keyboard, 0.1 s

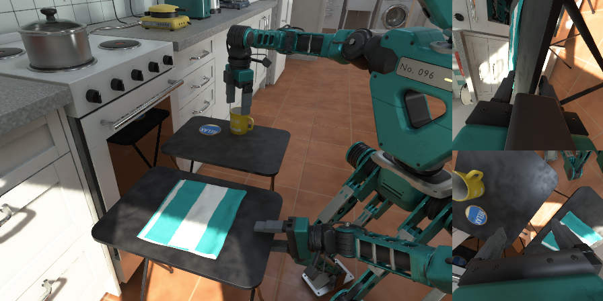R 43 367 861, 0 100 0, 43 0 -90, 94. L 102 585 512, -90 29 32, 27 96 -10, 52. Camera 1160, 1 53 85, 100 -1 0

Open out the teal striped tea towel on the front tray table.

R> a2 f1 s2 q2 x40 L> d6 r1 s3
